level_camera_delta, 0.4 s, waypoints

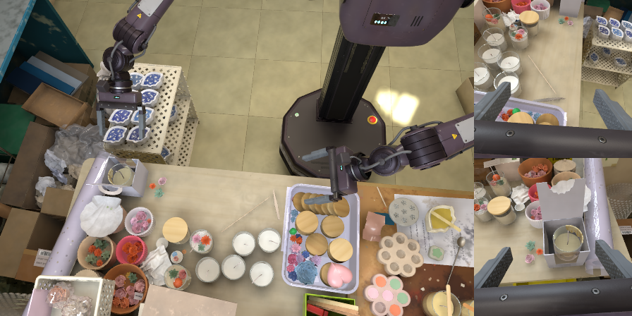R -393 925 476, -9 64 -76, -99 0 12, 110. L 135 900 311, -77 64 2, 3 0 100, 110. Camera 1143, -5 92 39, 100 6 0

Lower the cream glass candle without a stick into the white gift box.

done
